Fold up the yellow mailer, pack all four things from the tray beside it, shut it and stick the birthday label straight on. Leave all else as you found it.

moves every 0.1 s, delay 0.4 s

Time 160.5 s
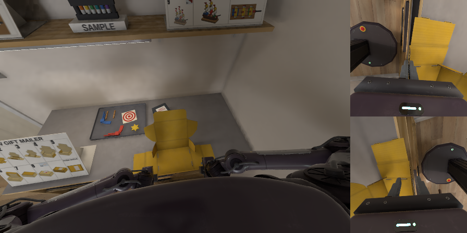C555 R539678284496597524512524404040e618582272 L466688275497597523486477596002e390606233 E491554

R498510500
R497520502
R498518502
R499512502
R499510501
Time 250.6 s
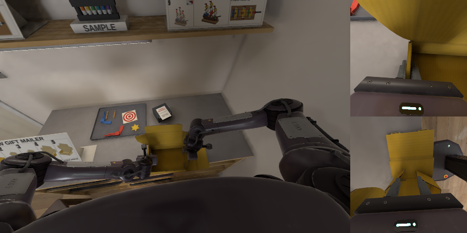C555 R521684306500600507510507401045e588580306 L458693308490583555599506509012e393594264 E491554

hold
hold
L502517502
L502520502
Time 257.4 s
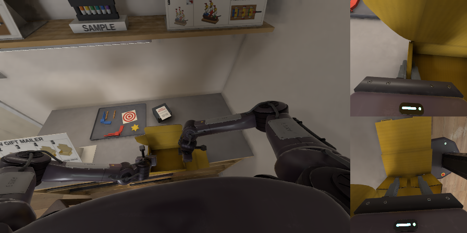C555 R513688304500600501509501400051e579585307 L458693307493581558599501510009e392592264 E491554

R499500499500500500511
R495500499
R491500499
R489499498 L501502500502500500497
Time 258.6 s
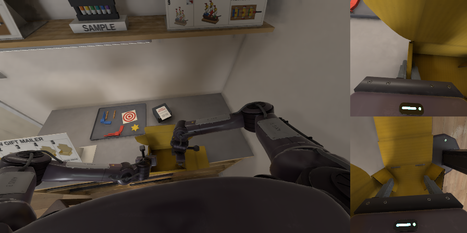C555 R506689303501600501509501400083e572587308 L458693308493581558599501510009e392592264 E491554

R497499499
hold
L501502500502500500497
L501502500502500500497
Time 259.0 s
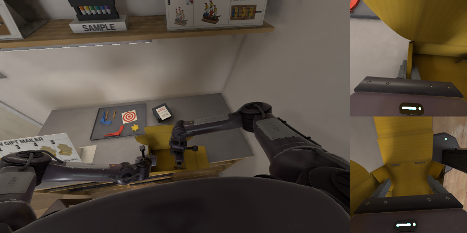C555 R504688303501600501509501400099e570587308 L458693308493581558599501510009e392592264 E491554

L501502500502500501497
L501502500502500501497
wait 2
R507498500500499500490
R515497500500499500490
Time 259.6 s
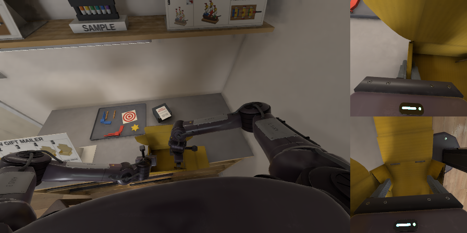C555 R503688303500600501509501400099e570588308 L458693308493581558599501510009e392592264 E491554

R519497501500500500490
R519496501
R520490500500500500470e517489499
R520483498
R520480496
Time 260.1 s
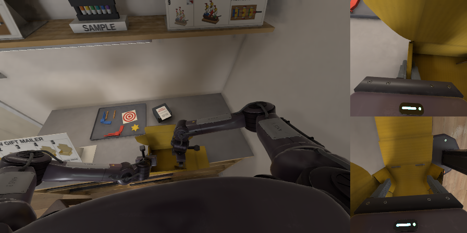C555 R507688303500600501510501400097e573587308 L459693308494581558599501510009e393592264 E491554

R518482496
R511489497
R504496499
hold
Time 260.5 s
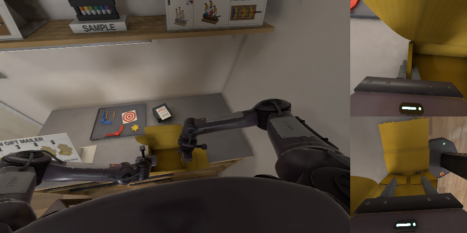C555 R517681303500600501510501400060e584581307 L458693308494581558599501510009e393592264 E491554

hold
hold
R501500499
R502500499
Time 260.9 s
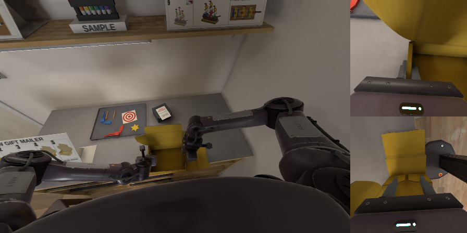C555 R519678303500600501509501400060e587579306 L458693308494581558599501510009e392592264 E491554

hold
R501500499
hold
hold
hold
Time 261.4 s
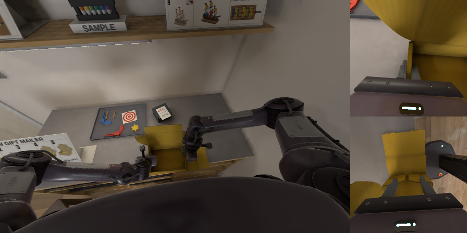C555 R520679303500600501509501400060e587579306 L458693308494581558600501510009e392592264 E491554

R502500500 L502502500 B500502500
R504500500 L504502500 B500504500
R505499500 L506502500 B500506500
R507499500 L508502501 B500507500
R509499501 L509502501 B500508500
R510500501 L511502501 B500510500
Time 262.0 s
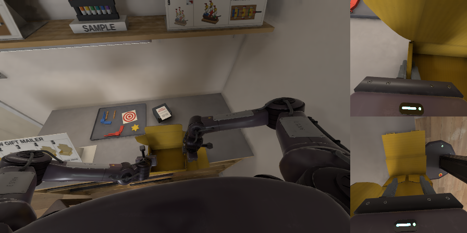C555 R520679303500600501509501400060e588579305 L458693308494581558600501510009e392592264 E491554

R512500501 L513502502 B500512500
R513500501 L514502502 B500513500
R513499501 L514502502 B500514500
R514499502 L515502502 B499515500
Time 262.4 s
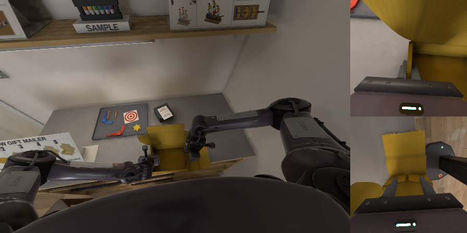C555 R524679303500600501509501400060e591578304 L462693308494581558600501510009e395594265 E491554

R515500502 L515502502 B499515500
R515500501 L515502502 B500515500
R516499501 L516502501 B500516500
R516499502e510492494 L516502502 B500516500
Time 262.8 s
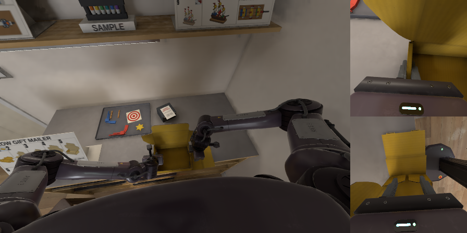C555 R529679304500600501509501400060e596577302 L468693309494581558600501510009e398597266 E491554

R515500502 L516502502 B500516500
R514500502 L515502502 B500515500
R514499501 L514502502 B500514500
R513499501 L513502501 B500514500
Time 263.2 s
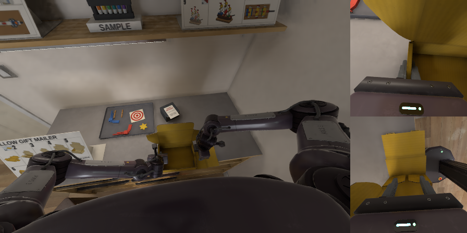C555 R536679305500600501509501400060e602575298 L474693310493581558600501510009e403600267 E491554

R512500502 L512502501 B500513500
R511500502 L511502501 B500512500
R510499501 L509502501 B500510500
R508499500 L508502501 B500508500
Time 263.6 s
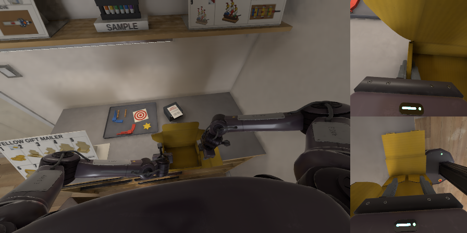C555 R543679306500600501510501400060e606572294 L482693312493581558600501510009e408604268 E491554

R506499500 L506502500 B500507500
R505500500 L504502500 B500506500
R503500500 L502502500
B500501500
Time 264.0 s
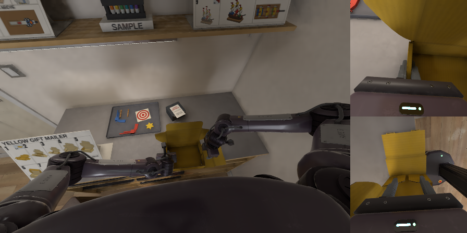C555 R548679307500600501510501400060e610570291 L486693312494581558599501510009e411606268 E491554

hold
hold
hold
R505502497502493499500 L499500499500500500500
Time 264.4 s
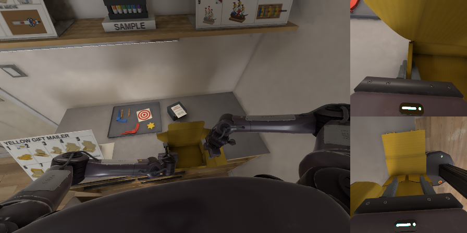C555 R549679308500600501510501400060e611570290 L488693312494581558599501510009e412607268 E491554

R511504494504485497500
R514505493505483497500
R512505494505483497500
R512506494504483497500
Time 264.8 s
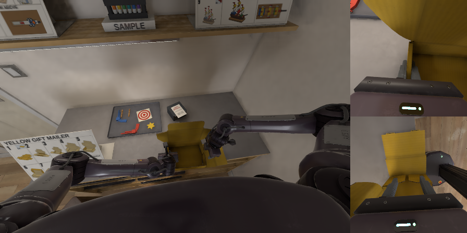C555 R550679308500600501511501401060e610570290 L488693312493581558599501510009e412607268 E491554

R511506494504483497500
R512506494505483497500
R512506494505483497500
R511506494505484498500
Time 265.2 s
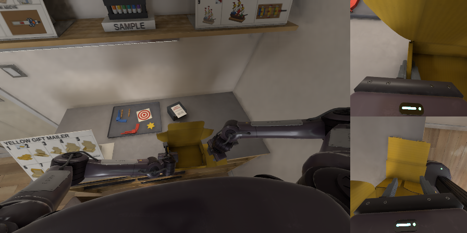C555 R555682305504600509536507407060e613569287 L488693312494582558599501510009e412607268 E491554

R512505494504483498500
R512505494504483497500 L499499499501500500497
R510505494505483497500 L499499499501500500497
R510506494505483498500 L499500500500500500497
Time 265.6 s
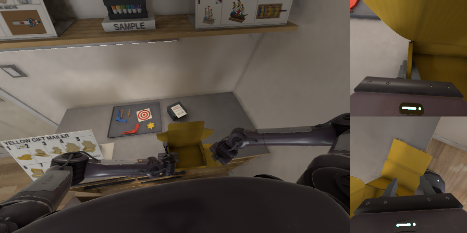C555 R561685303505599516559511420060e617568282 L488693312494582558599501510009e412607268 E491554

R511506494505483498500e508499483 L499500500500500500497
R512506494505483497500e507500483 L499499499501500501497
R511506494505483497500e505499486
R511506494505483497500e504498489 L499500499500500500500
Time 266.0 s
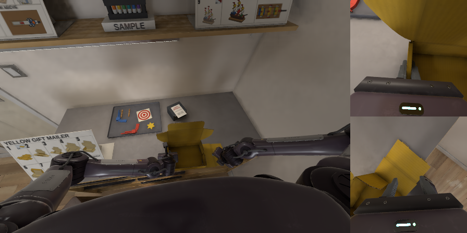C555 R567688301503597525580513442060e621566274 L488693312494582558600500510009e412607268 E491554

R511505494505483497500e504499489
R511504493505482497500
R510504493504482497500
R510505494504483497500
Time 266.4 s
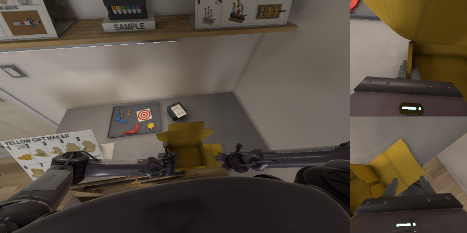C555 R572691299500595532593512465060e624566268 L487694313494581558599501510009e412607268 E491554

R510506494505483498500 L500499500501500501497
R511506493505483498500 L500499500501500501497
R511505492505483497500e502501493 L499500500500500500500
R511505492505483497500e502501493 L499500499
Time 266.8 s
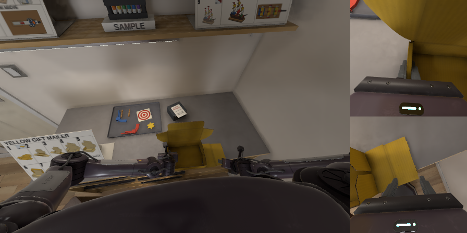C555 R577693296495593537599509491060e625565264 L487693312494582558599500510009e411607268 E491554

R511505492504483497500
R510506494504483497500
R509507494505486498500
R505509496505497499500
